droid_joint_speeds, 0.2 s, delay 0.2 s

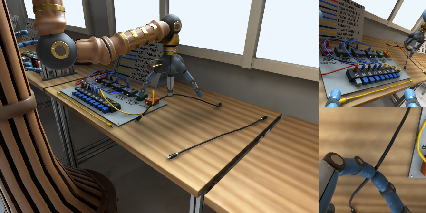R joints -41 -17 52 112 13 -101 -52, 430 -397 124, 0 0 -100, 71 71 0, 0, tips 0 -9 165, 121 0 174, 0 9 166, -129 0 171. L joints 13 -56 33 98 126 -90 33, 122 296 244, 84 -55 2, -19 -26 95, 195, tips 0 110 179, 110 0 179, 0 -109 179, -109 0 179. Torso joints 623. Camera -220 -1006 505, 63 64 -44, 72 -70 0

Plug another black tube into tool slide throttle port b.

[0.01, 0.27, 0.26, 0.15, -0.16, -0.37, 0.00, 1.00, 0.000, 0.000, 0.000, 0.000, 0.000, 0.000, 0.000, 0.000, 0.000, 0.000, 0.000, 0.000, 0.00, 0.00, 0.00, 0.00, 0.00, 0.00, 0.00, 0.00, 0.000, 0.000, 0.000, 0.000, 0.000, 0.000, 0.000, 0.000, 0.000, 0.000, 0.000, 0.000, 0.000]
